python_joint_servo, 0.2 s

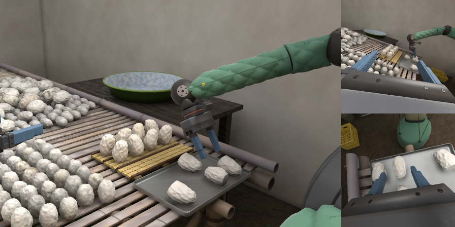R joints 99 20 -115 83 -56 97 -142, 753 -41 102, -54 -19 -82, -33 94 0, 67. L joints 5 48 26 112 116 -65 136, 670 518 304, 58 -81 -7, -81 -58 1, 110. Torso joints 580. Camera -47 557 561, 83 -46 -32, -48 -88 4
right.servo_j([1.732, 0.343, -2.009, 1.452, -0.985, 1.688, -2.485])
right.gripper.move(0.067)
left.servo_j([0.088, 0.837, 0.452, 1.951, 2.022, -1.141, 2.373])
left.gripper.move(0.110)
torso.move(0.580)

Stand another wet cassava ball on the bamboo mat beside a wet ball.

right.servo_j([1.723, 0.348, -2.008, 1.468, -0.980, 1.687, -2.475])
